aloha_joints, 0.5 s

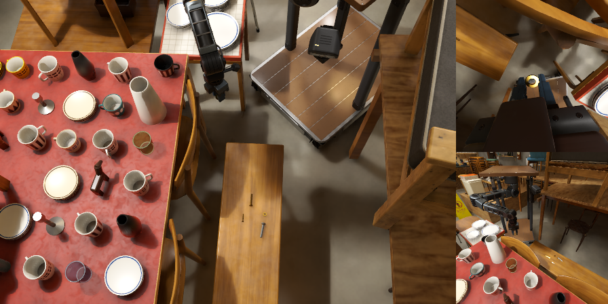R joints 56 93 -100 121 -92 80 -113, 745 -7 713, 0 1 -100, -4 -100 -1, 26. Torso joints 106. Camera 1200 767 2265, -19 -33 -92, -76 65 -8
[0.976, 1.623, -1.740, 2.117, -1.607, 1.391, -1.966, 0.28, 0.106]

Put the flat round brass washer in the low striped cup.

[1.156, 1.729, -1.583, 2.064, -1.428, 1.479, -2.083, 0.00, 0.109]
